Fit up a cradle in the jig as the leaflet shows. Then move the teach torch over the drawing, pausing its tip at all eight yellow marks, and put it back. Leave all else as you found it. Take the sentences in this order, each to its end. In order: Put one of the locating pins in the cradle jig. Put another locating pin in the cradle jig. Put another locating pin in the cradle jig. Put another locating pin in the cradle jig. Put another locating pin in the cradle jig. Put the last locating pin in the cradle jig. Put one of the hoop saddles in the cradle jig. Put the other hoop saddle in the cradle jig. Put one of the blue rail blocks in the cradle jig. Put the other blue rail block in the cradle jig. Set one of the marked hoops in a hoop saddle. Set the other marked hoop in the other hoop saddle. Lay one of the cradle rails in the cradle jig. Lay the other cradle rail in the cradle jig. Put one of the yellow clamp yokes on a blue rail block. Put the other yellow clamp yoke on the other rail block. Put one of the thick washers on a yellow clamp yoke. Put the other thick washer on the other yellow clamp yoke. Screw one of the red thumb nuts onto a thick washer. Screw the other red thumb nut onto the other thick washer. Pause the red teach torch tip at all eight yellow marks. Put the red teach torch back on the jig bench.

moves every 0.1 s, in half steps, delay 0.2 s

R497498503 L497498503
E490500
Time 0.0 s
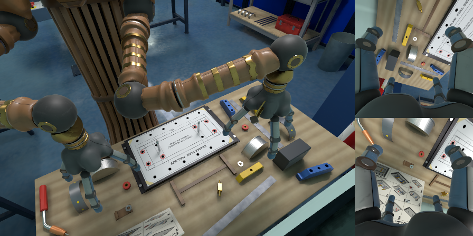C548 R431642322500600500599500513195t500390679i609500679m500609679r391500679e328571339 L562635356500600500401500487195t500610679i610500679m500390679r390500679e462594357

E466501
E433501
E402502
E385502
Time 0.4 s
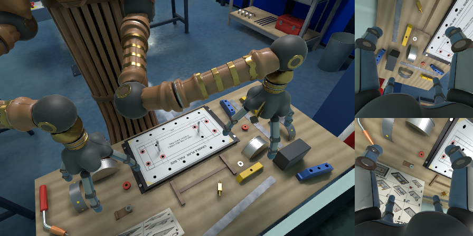C548 R431642322500600500599500513195t500390679i609500679m500609679r391500679e328571339 L562635356500600500401500487195t500610679i610500679m500390679r390500679e462594357

E385502
E402502
E434501
hold
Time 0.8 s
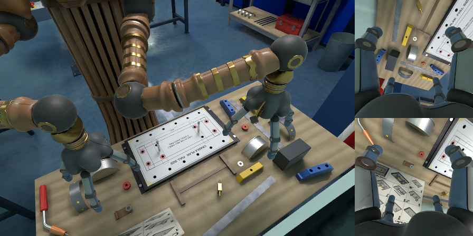C548 R431642322500600500599500513195t500390679i609500679m500609679r391500679e328571339 L562635356500600500401500487195t500610679i610500679m500390679r390500679e462594357

hold
hold
hold
hold
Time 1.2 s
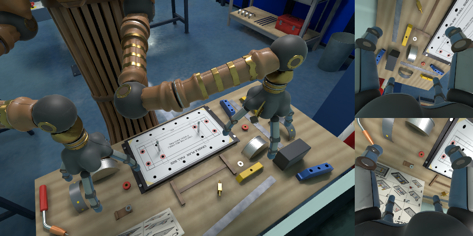C548 R431642322500600500599500513195t500390679i609500679m500609679r391500679e328571339 L562635356500600500401500487195t500610679i610500679m500390679r390500679e462594357

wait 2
R498496502 L498494502
R498490502e502494500 L498488502e500492500
R498480502e502484500 L498480502e500482500
R498472504e502476500 L498470504e500474500
R498466504e502472500 L498464504e500470500
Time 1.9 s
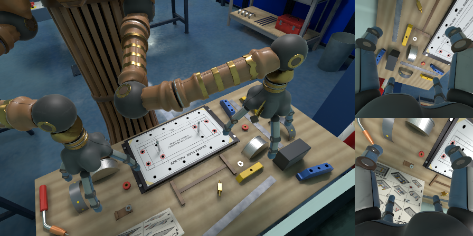C548 R431642322500600500599500513195t500390679i609500679m500609679r391500679e328570339 L562634356500600500401500487195t500610679i610500679m500390679r390500679e462594357

R498458502e504468501 L498456502e500464500
R498450502e504462501 L498450502e502460500
R498452502e502462500 L498452502e500458500
R498456502e502462500 L496456503e500460500
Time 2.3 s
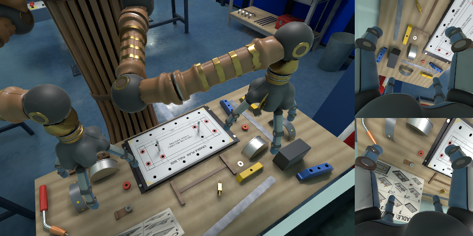C548 R431633322500600500599500513195t500390679i609500679m500609679r391500679e328561339 L562625356500600500401500487195t500610679i610500679m500390679r390500679e462584356

R498460502e502464500 L496458503e500462500
R498460504e502466500 L498458502e500462500
R498462504e502466500 L498462502e500464500
R496464501e502468500 L498464502e500466500
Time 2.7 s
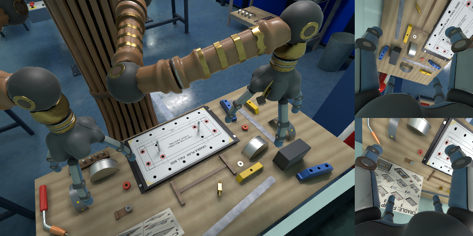C548 R431623322500600500599500513195t500390679i609500679m500609679r391500679e328552339 L562615356500600500401500487195t500610679i610500679m500390679r390500679e462575356

R496464501e502470500 L498464502e500468500
R498464502e504472501 L498464502e500468500
R498468502e504472501 L498466504e500470502
R498464504e504466501 L498462504e500466502
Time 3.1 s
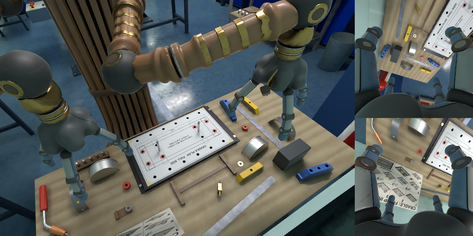C548 R431615322500600500599500513195t500390679i609500679m500609679r391500679e328544339 L562608356500600500401500487195t500610679i610500679m500390679r390500679e462567356

R498456504e502460500 L498456504e500458500
R498456504e504462501 L496456503e500460500
R498456502e504464501 L496456501e500462500
R498458502e504466501 L498458502e500462500
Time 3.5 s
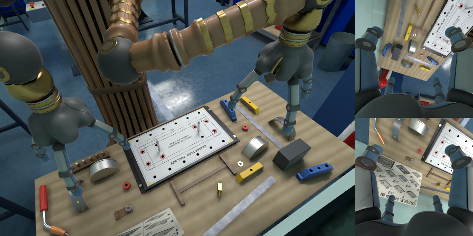C548 R431607322500600500599500513195t500390679i609500679m500609679r391500679e328535339 L562599356500600500401500487195t500610679i610500679m500390679r390500679e462558356

R498462502e502466500 L498460502e500462500
R496464503e502466500 L498460502e500464500
R496462503e502468500 L496462501e500466500
R498462502e504470501 L496462503e500466500
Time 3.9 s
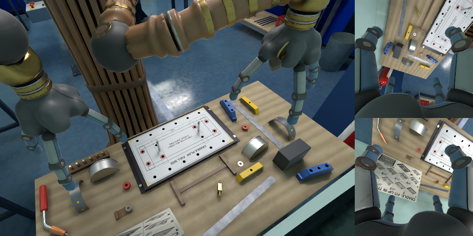C548 R431598322500600500599500513195t500390679i609500679m500609679r391500679e328527339 L562591356500600500401500487195t500610679i610500679m500390679r390500679e462550356

R498464502e504468501 L498462504e500466500
R498464504e504470501 L498464504e500466500
R498466504e504470501 L498466504e500468500
R498466502e504472501 L498466502e500470500
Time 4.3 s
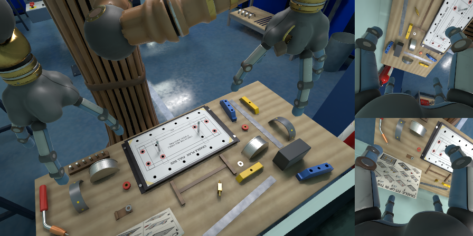C548 R431590322500600500599500513195t500390679i609500679m500609679r391500679e328519339 L562583356500600500401500487195t500610679i610500679m500390679r390500679e462542356

R496468501e502474500 L498466502e500472500
R496472501e502476500 L496470501e500474502
R498464502e504468501 L496462503e500466502
R498456504e504460501 L498454504e500458500
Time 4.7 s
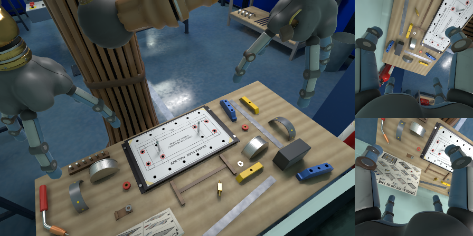C548 R431584322500600500599500513195t500390679i609500679m500609679r391500679e328514339 L562577356500600500401500487195t500610679i610500679m500390679r390500679e462537356

R498458504e504464501 L498458504e500460500
R498462504e502466500 L498464504e498464500
R498468504e504470501 L496466501e498468500
R496476501e502476500 L496472501e498474502
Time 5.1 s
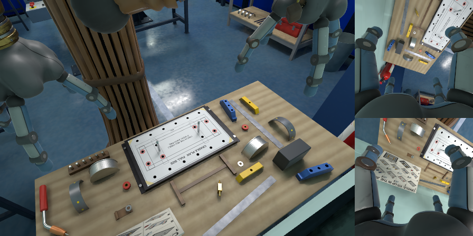C548 R431576322500600500599500513195t500390679i609500679m500609679r391500679e328506339 L562568356500600500401500487195t500610679i610500679m500390679r390500679e462529356

R496482501e502484500 L498482502e500480502
L498490504
hold
hold
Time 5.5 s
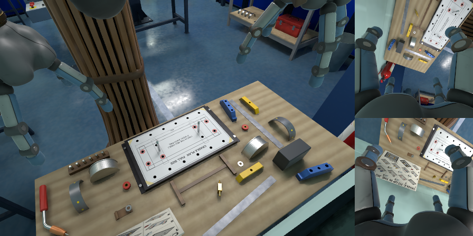C548 R431570322500600500599500513195t500390679i609500679m500609679r391500679e328499339 L562563356500600500401500487195t500610679i610500679m500390679r390500679e462522357

hold
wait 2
L498498504
L498500502
L498502502500500498500
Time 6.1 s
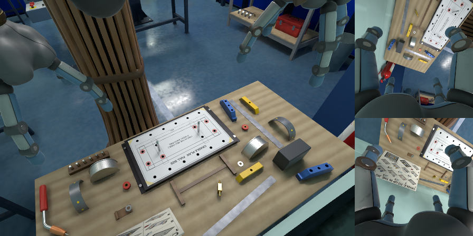C548 R431570322500600500599500513195t500390679i609500679m500609679r391500679e328499339 L562563356500600500401500487195t500610679i610500679m500390679r390500679e462522357

L499506504
L499508504500502498500e501520504
L501510504498502498500e503526506
L503512504499502496500e501524506
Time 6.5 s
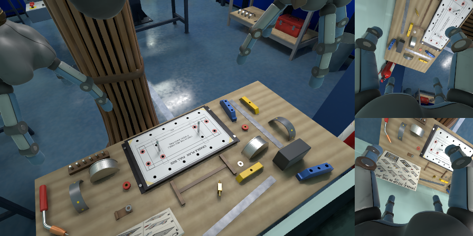C548 R431570322500600500599500513195t500390679i609500679m500609679r391500679e328499339 L562564356501600500401501487195t500610679i610500679m500390679r390500679e462525357

L503512506501502496500e499524506
L503516506501502496500e501530508
L503518506501502496500e501532510
L503522506499502496500e500536512
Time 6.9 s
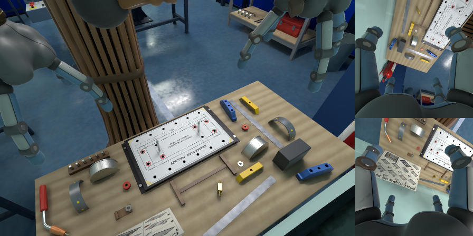C548 R431570322500600500599500513195t500390679i609500679m500609679r391500679e328499339 L564567357503600501401503489195t500610679i610500679m500390679r390500679e462530359

L505522507499504494500e500538512
L507524509501504494500e500540514
L507526509501504494500e502542516
L507528509499504494500e502546518
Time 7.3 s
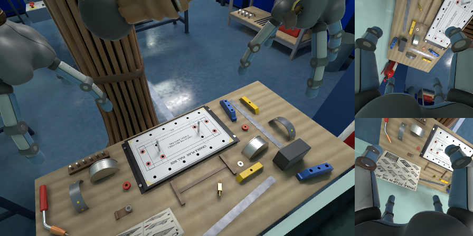C548 R431570322500600500599500513195t500390679i609500679m500609679r391500679e328499339 L565572358507600500401507491195t500610679i610500679m500390679r390500679e462537361

L507528511499506494500e501548520
L507530511501506494500e501550524
L507532511501506492500e501550526
L506532513499506492500e500552528
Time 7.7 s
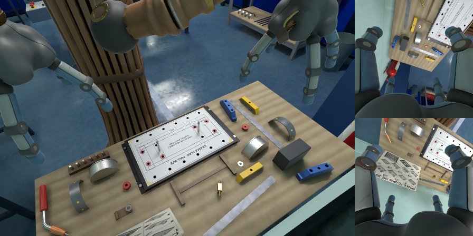C548 R431570322500600500599500513195t500390679i609500679m500609679r391500679e328499339 L567579359511599500401511495195t500610679i610500679m500390679r390500679e463547365

L504534515499508494500e502554533
L504534515501508494500e502554534
L506536515501508492500e501554536
L504536517501510492500e501554538
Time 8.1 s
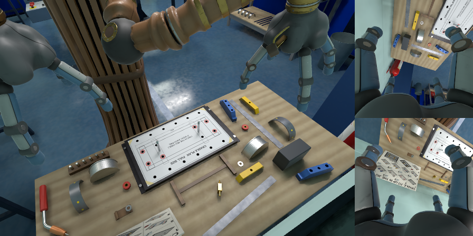C548 R431570322500600500599500513195t500390679i609500679m500609679r391500679e328499339 L570588362517599500401517501195t500610679i610500679m500390679r390500679e463562373

L502538516501510494500e503554543
L502538516499510494500e504554547
L502538518499512494500e504552549
L499538520501512494500e504550551
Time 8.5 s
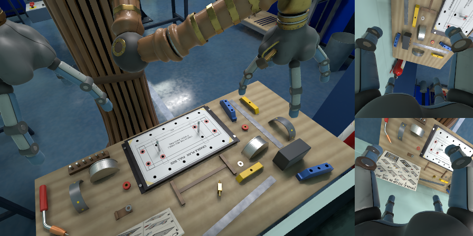C548 R431570322500600500599500513195t500390679i609500679m500609679r391500679e328499339 L571597364522598500403522508195t500610679i610500679m500390679r390500679e464574383

L499540522501512496500e503550553
L497540522501514496500e503548555
L495540524501514496500e503548559
L493540523501514496500e502544561
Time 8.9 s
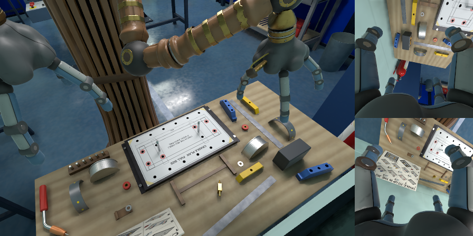C548 R431570322500600500599500513195t500390679i609500679m500609679r391500679e328499339 L572606368526597499405526518195t500610679i610500679m500390679r390500679e464586396

L493540525502514496500e502542561
L491540527502514498500e504540563
L489540527502514500500e504538565
L486540528502516500500e502534565
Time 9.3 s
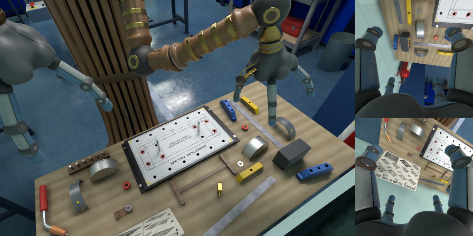C548 R431570322500600500599500513195t500390679i609500679m500609679r391500679e328499339 L571614372528596498408528527195t500610679i610500679m500390679r390500679e464594407

L484540530500516500500e502532567
L482540530500516500500e501528569
L480540532502516502500e502524567
L478538533504516502500e504522567
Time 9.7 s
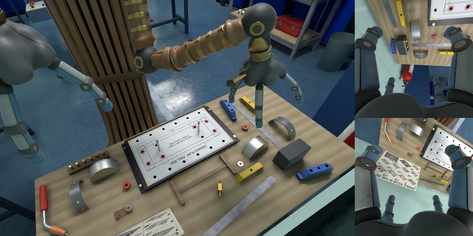C548 R431570322500600500599500513195t500390679i609500679m500609679r391500679e328499339 L568625379529596496412528539195t500610679i610500679m500390679r390500679e465604427

L477538535503514504500e504520567
L475538535501514504500
L473536535501514504500
L473534537503514506500
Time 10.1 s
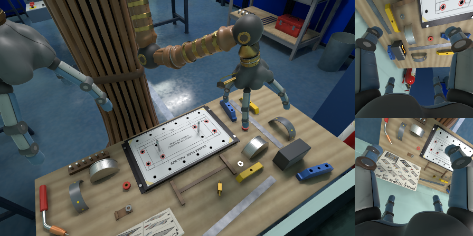C548 R431570322500600500599500513195t500390679i609500679m500609679r391500679e328499339 L565633385527596496416525549195t500610679i610500679m500390679r390500679e465608439

L473532539503514506500
L471532539501514506500
L469530538501514506500
L471528539503512506500
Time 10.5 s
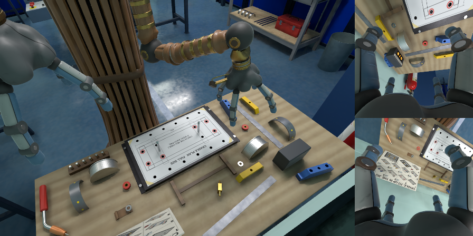C548 R431570322500600500599500513195t500390679i609500679m500609679r391500679e328499339 L558642394522597495422521559195t500610679i610500679m500390679r390500679e465611460

L471528541503512508500
R498498502 L469526538503512508500
L471524539503510508500
L471522539503510508500e495496538
